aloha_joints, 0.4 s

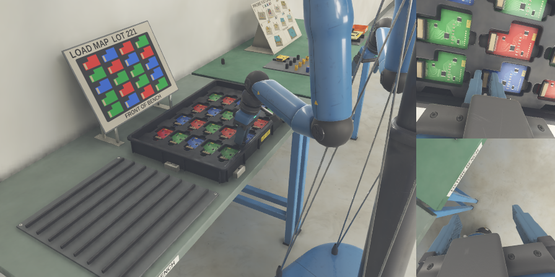R joints 51 -11 121 10 -86 -23, 341 -474 114, 39 -20 -90, -45 -89 0, 94. L joints -10 -20 118 -7 -85 29, 359 197 45, 24 9 -97, 33 -94 -1, 17. Torso joints 799. Base. Camera -486 962 729, 69 -51 -51, -62 -79 -4
[-0.171, -0.352, 2.059, -0.131, -1.481, 0.501, 0.18, 0.888, -0.201, 2.110, 0.179, -1.493, -0.395, 1.00, 0.799, 0.000, 0.000, 0.000]

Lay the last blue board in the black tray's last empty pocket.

[-0.171, -0.350, 2.122, -0.130, -1.545, 0.492, 0.32, 0.888, -0.201, 2.111, 0.179, -1.493, -0.396, 1.00, 0.799, 0.000, 0.000, 0.000]
